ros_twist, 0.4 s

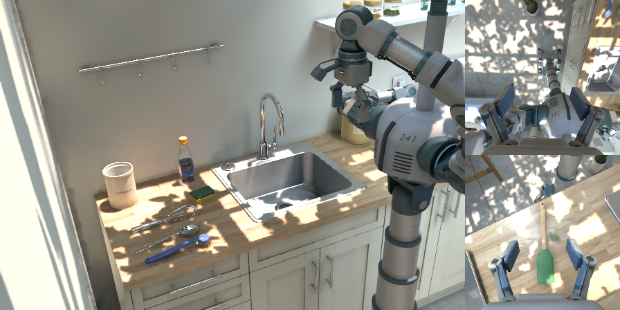R -392 -429 128, 21 52 -83, 92 -40 -1, 84. L 356 138 641, 0 0 -100, 0 -100 0, 96. Base. Camera 998 1028 1120, -31 -82 -47, -92 38 -6

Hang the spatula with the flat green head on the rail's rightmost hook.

right_twist: {linear: {x: 0.010, y: 0.019, z: -0.028}, angular: {x: 0.00, y: 0.00, z: 0.00}}
right_gripper: {position: 0.084}
left_twist: {linear: {x: 0.000, y: 0.000, z: 0.000}, angular: {x: 0.00, y: 0.00, z: 0.00}}
left_gripper: {position: 0.096}
cmd_vel: {linear: {x: 0.000, y: 0.000}, angular: {z: 0.000}}
